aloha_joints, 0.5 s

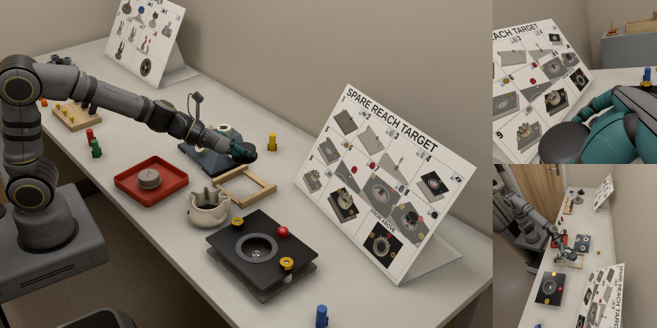R joints 21 0 8 122 84 -22 -4, 533 -171 156, 82 5 -57, 6 -100 0, 34, tips 12 7 105, 13 70 106, 6 38 53. Torso joints 409. Base. Camera -2 -1106 870, 41 71 -58, 86 -51 -1
[0.375, 0.004, 0.133, 2.131, 1.469, -0.393, -0.071, 0.42, 0.012, 0.007, 0.105, 0.013, 0.070, 0.106, 0.006, 0.038, 0.053, 0.409, 0.000, 0.000, 0.000]

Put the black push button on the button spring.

[0.536, 0.022, -0.044, 2.116, 1.312, -0.258, -0.009, 0.23, 0.013, 0.021, 0.104, 0.014, 0.056, 0.105, 0.006, 0.037, 0.053, 0.409, 0.000, 0.000, 0.000]
